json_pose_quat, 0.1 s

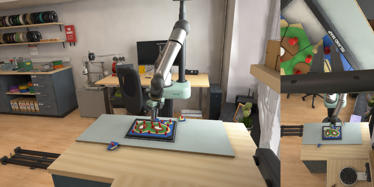R 455 -5 59, -8 -14 -99, -84 53 0, 11. Base. Camera 1441 170 544, -92 -24 -31, -23 97 -6
{"arm": {"position": [0.455, -0.005, 0.059], "rotation": [0.071, 0.481, -0.873, 0.041], "gripper": 0.011}, "base": [0.000, 0.000, 0.000]}

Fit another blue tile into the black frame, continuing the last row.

{"arm": {"position": [0.456, -0.004, 0.051], "gripper": 0.000}}
